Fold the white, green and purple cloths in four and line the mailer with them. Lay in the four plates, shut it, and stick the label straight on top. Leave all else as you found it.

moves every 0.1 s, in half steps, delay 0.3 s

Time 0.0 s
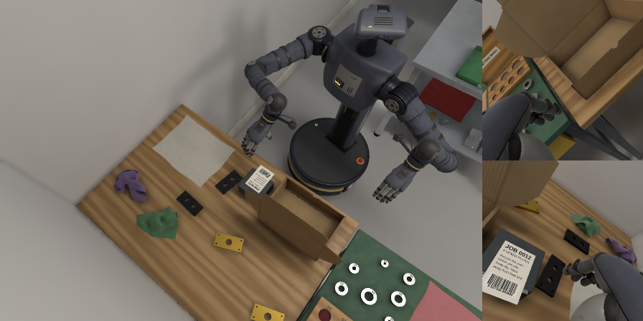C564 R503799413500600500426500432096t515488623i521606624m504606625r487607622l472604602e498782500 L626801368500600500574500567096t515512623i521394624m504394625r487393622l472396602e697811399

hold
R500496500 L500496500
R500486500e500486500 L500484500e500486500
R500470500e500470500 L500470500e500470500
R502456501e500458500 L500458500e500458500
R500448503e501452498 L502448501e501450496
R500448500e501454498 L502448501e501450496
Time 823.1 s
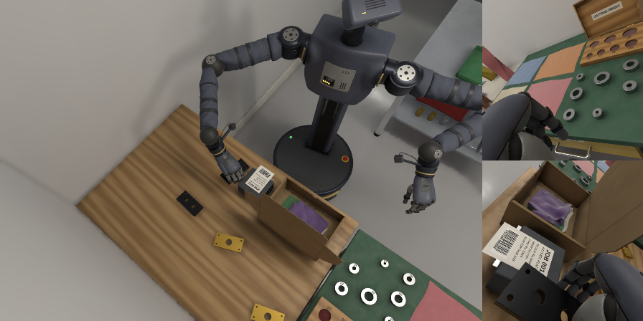C564 R479811388500600501570501429052t516512625i521579626m504579626r487579621l472574610e456752480 L638791344491598483502517598013t515473624i515433626m506457574r490460566l478461559e712742419

R553500471498496499500
R551500470500496500500
R553500469500494500500e519494456
R555500466500494500500
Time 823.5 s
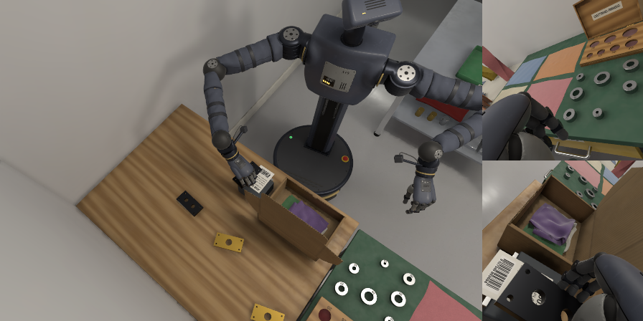C564 R491810382500600500574500433052t515512624i521579626m504579626r488579621l472574610e459752472 L638791344491598483502517598013t515473624i515433626m506457574r490460566l478461559e712742419

R557498464500496500500
R557498464500496500500
R554498464498496499500
R552500466498496499500
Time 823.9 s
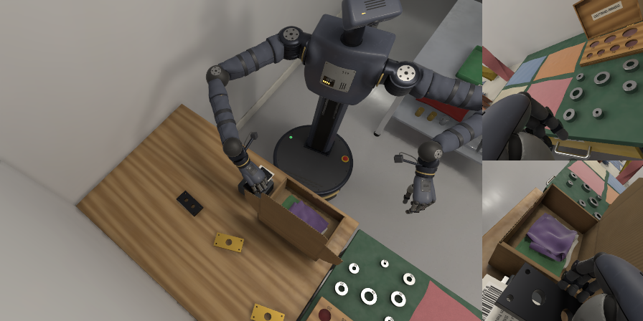C564 R503810375500600500576500435052t515512624i521579626m504579626r488579621l472574610e463752462 L638791344491598483502517598013t515473624i515433626m506457574r490460566l478461559e712742419

R552502466500496500500
R552502466e535496456
R551500464499498502500e535494459
R548498465e535496462
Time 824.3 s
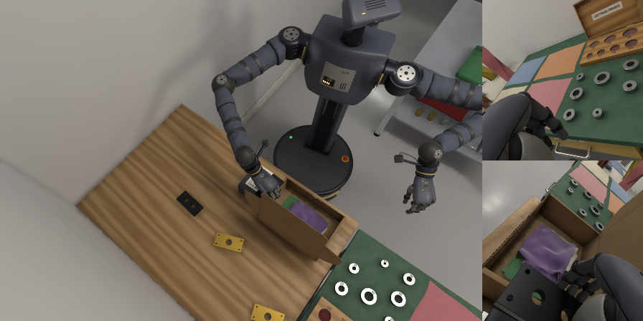C564 R515810367500600500578500438052t515512624i521579626m504579626r488579621l472574610e470753453 L638791344491598483502517598013t515473624i515433626m506457574r490460566l478461559e712742419

R548502465
R548510462
R549522463
R547532466
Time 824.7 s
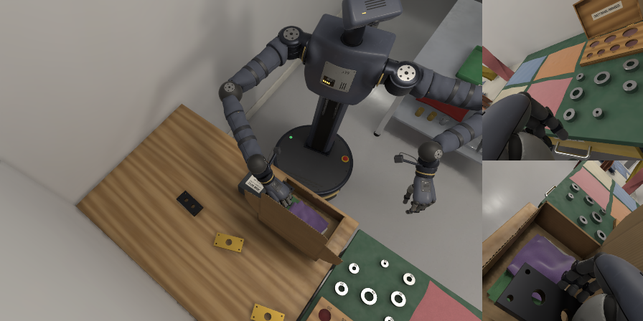C564 R525811359500600500579500439052t515512624i521579626m504579626r488579621l472574610e478753443 L638791344491598483502517598013t515473624i515433626m506457574r490460566l478461559e712742419

R541538470
R529542478
R519546487e529526488
R511552493e523526491
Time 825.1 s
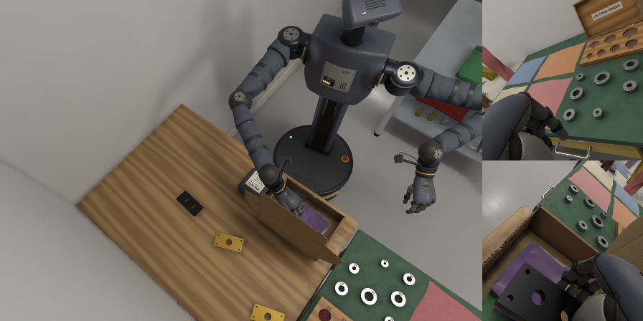C564 R535816351500600500579500439052t515512624i521579626m504579626r488579621l472574610e488757436 L638791344491598483502517598013t515473624i515433626m506457574r490460566l478461559e712742419

R507554498e519530496
R503544500e515524494
R500526500
R499510502
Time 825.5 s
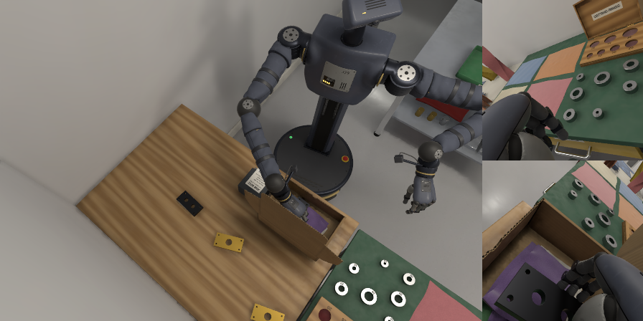C564 R539827348500600500579501439052t515512624i521579626m504579626r488579621l472574610e494764433 L638791344491598483502517598013t515473624i515433626m506457574r490460566l478461559e712742419

hold
hold
R502500501
R503504500
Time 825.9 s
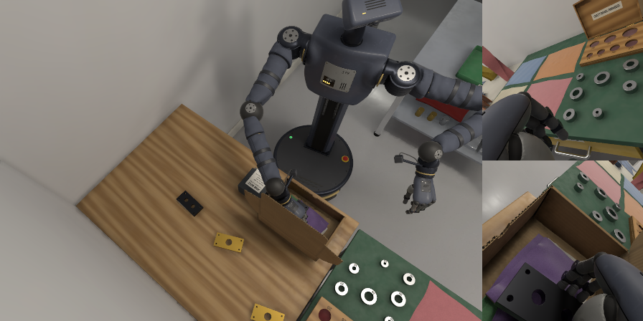C564 R539833348500600500579500439052t515512624i521579626m504579626r488579621l472574610e495766433 L638791344491598483502517598013t515473624i515433626m506457574r490460566l478461559e712742419

R503508500
R501510498
R501510498500498500500
R500510500
